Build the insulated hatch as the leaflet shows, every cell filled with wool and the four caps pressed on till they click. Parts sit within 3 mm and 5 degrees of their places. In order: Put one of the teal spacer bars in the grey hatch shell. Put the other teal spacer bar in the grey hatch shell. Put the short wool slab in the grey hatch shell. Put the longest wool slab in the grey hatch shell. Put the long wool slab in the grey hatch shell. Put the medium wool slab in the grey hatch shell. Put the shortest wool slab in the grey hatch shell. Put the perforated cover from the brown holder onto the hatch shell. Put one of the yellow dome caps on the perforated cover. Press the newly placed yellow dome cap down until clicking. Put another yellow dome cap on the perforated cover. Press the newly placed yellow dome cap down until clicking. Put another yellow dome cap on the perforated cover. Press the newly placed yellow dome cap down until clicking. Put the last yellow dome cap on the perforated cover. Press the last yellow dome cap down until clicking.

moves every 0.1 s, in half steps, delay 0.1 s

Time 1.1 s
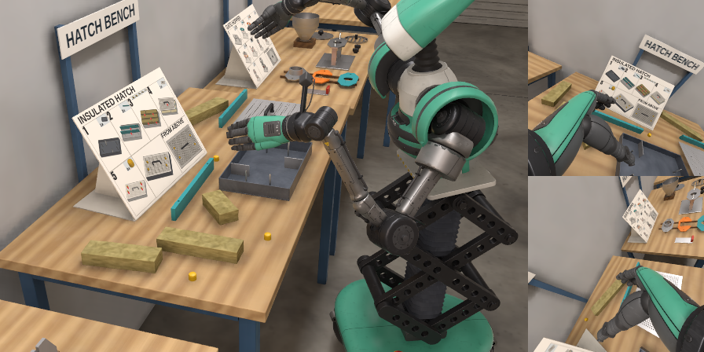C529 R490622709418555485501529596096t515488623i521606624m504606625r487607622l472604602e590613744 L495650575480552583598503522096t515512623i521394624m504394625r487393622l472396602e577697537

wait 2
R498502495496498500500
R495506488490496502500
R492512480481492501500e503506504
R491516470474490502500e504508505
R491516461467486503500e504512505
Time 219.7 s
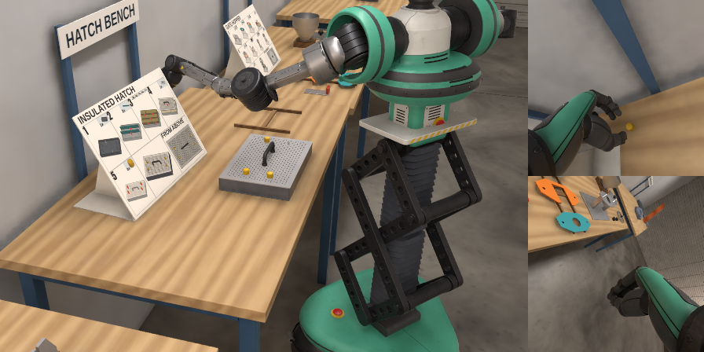C529 R641676808538592507499493600000t515548622i524551626m505546623r490543556l478542551e694622732 L408695689501600500600499500030t515476625i523431625m506431625r490460566l479461559e492643628

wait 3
L499522502
L498546504499502502500
L501554503
L501546503500500500500
L500534500
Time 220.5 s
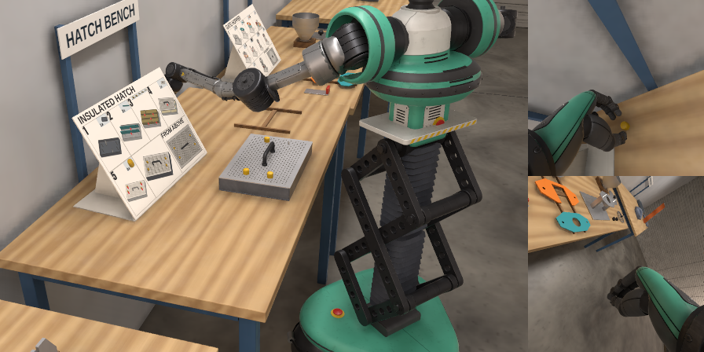C529 R641676808538592507499493600000t515548622i524551626m505546623r490543556l478542551e694622732 L408703690500600499600500499030t515476625i523431625m506431625r490460566l479461559e494645631

L500522500
hold
hold
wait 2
L500498500
L500496500t500499499
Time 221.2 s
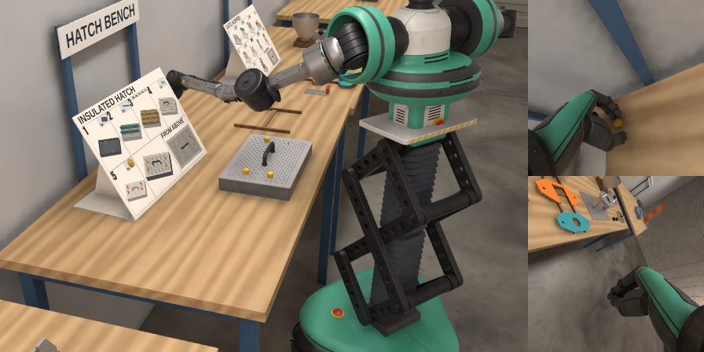C529 R641676808538592507499493600000t515548622i524551626m505546623r490543556l478542551e694622732 L408707690501600499600499500030t515476625i523431625m506431625r490460566l479461559e495645633

hold
L501496498
hold
hold
L500500500
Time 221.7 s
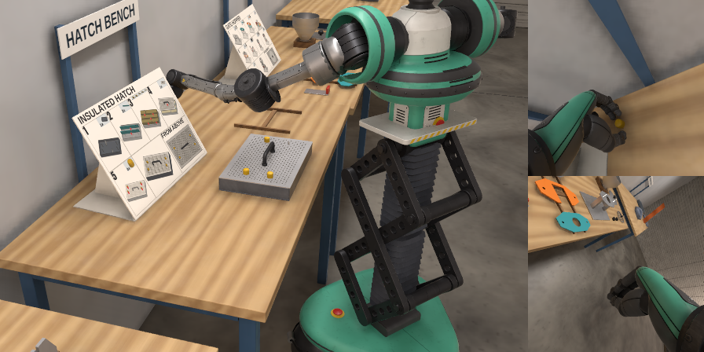C529 R641676808538592507499493600000t515548622i524551626m505546623r490543556l478542551e694622732 L408707690501600500600499500029t515475624i523431625m506431625r490460566l479461559e494645632

Lt500497500i500504500m500504500
Lt500492500i500510500m500510500
Lt500490500i500511500m500511500
Lt500492501i500505500m500505500
Lt500500501i500503500m500503500
Lt500498499i500502499m500502499
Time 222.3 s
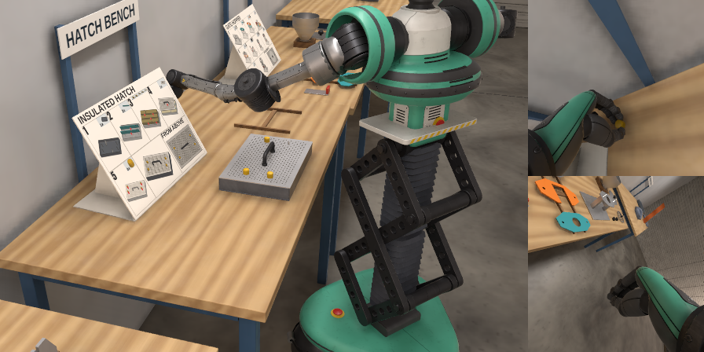C529 R641676808537592507499493600000t515548622i524551626m505546623r490543556l478542551e694621732 L408706690501600500600499500013t515468625i524440626m506440626r490460566l479461559e494645632

Lt501494497i499504498m500504498r500500497l500500498
Lt501489496i499505498m500505497
L500494500r500500497l501500497
L500482500t501489497i499505499m499505499r500500497
L500462500t501490497r500500497l500500498
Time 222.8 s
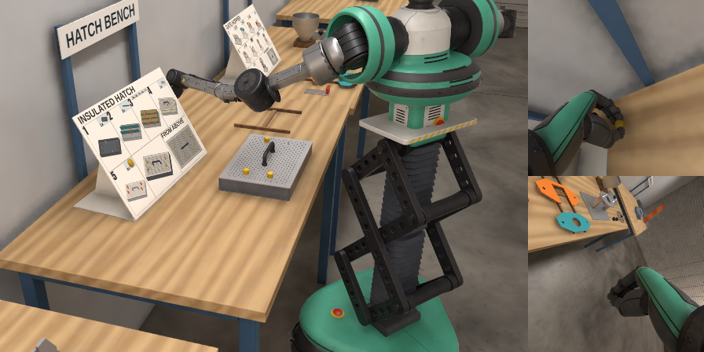C529 R641676808538592507499493600000t515548622i524551626m505546623r490543556l478542551e694622732 L408705690501600499600499500010t515467624i524441625m506442625r490460562l479460556e494645632

L500442500i499506498r500500497l500500498
L500426500r500500497l500500498
L498418499
L500418500m500504498r500499498l500499498
L500428500
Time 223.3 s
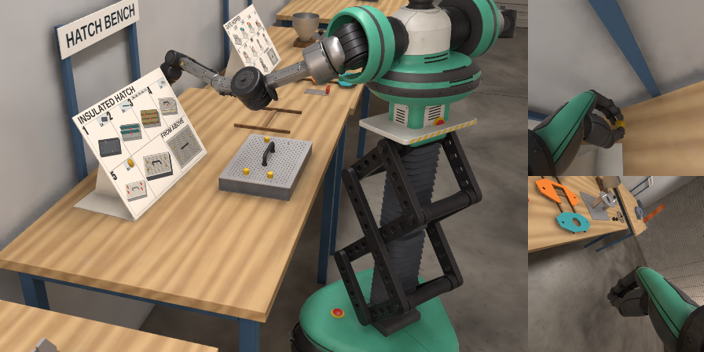C529 R641676808538592507499493600000t515548622i524551626m505546623r490543556l478542551e694621732 L408687690500600500600500500010t515467624i524442625m506443625r491460558l479460553e491641628

L500446500
L500472500t500490497r499499499l500499499
hold
hold
Lr500499499l500499499
